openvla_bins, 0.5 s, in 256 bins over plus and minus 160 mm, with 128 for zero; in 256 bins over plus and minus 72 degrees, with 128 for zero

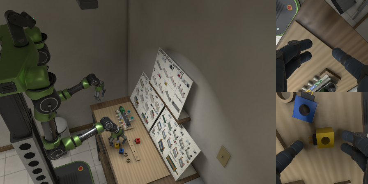R -146 371 1565, -6 76 64, -98 8 -18, 61, tips 0 -40 145, 12 39 146, -12 39 146. L -316 43 1831, -4 77 64, 55 -52 65, 33, tips 0 25 145, 12 -24 147, -12 -24 147. Base. Camera 1353, 4 -76 -65

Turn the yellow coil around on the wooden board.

128 135 134 128 128 127 75 128 138 128 128 118 128 128 118 128 128 128 128 128 128 128 66 128 128 128 128 128 128 128 128 128 128 128 128
